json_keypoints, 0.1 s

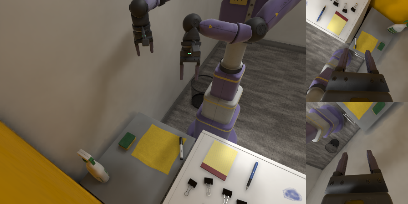R 364 -303 534, 0 0 -100, 77 -64 0, 48. L 417 -71 522, 47 21 -86, 41 -91 0, 42. Camera 894 130 970, -52 -42 -75, -54 84 -9
{"right": {"points": [364.1, -302.4, 654.0, 338.0, -280.8, 534.0, 390.1, -324.3, 534.1]}, "left": {"points": [360.5, -96.1, 625.4, 429.1, -99.3, 522.3, 404.0, -42.9, 522.3]}}

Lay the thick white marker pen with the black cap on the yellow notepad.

{"right": {"points": [363.8, -303.2, 634.0, 337.7, -281.6, 514.0, 389.8, -325.2, 514.0]}, "left": {"points": [360.0, -96.4, 605.4, 428.6, -99.5, 502.3, 403.5, -43.2, 502.3]}}
